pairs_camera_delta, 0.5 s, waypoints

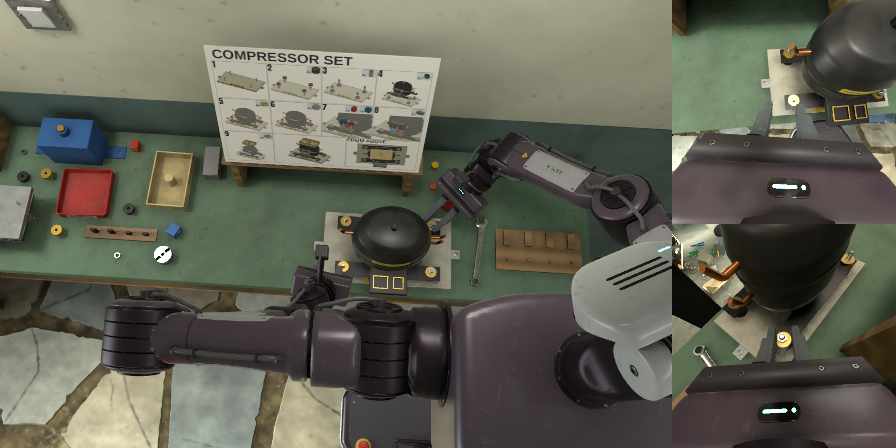R 223 -6 1353, -59 65 49, -62 -75 25, 21. L -15 96 1244, 13 -26 96, 97 21 -8, 32. Base. Camera 1339, 0 -32 -95

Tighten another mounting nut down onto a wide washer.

R: position x=+0 y=+0 z=+1 rotation rx=+0.0 ry=+0.1 rz=+0.1 grip=-18 | L: position x=+0 y=+0 z=+0 | base forward=+0 left=+0 turn_left=+0.0
